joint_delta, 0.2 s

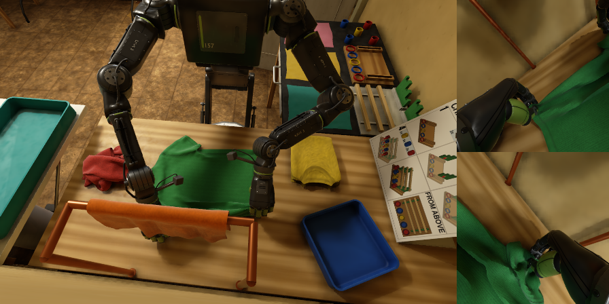R joints 81 17 -116 46 93 -26 16, 683 -133 14, 1 1 -100, 94 34 1, 0, tips 15 44 122, 21 57 125, 4 57 124, -13 53 122, -27 56 109. L joints 59 36 -75 92 25 -62 64, 595 156 51, 14 0 -99, -99 0 -14, 0, tips 15 -44 122, 19 -58 125, 4 -54 123, -13 -52 122, -27 -54 109. Torso joints 434. Base. Camera 838 92 812, -51 -5 -86, -10 100 0

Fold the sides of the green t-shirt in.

R496497499495500498497500t504522489i499484494m500493498r500499500l500499500 L500499500499501500499500t504478489i501518493m500504498r500500500l500500500
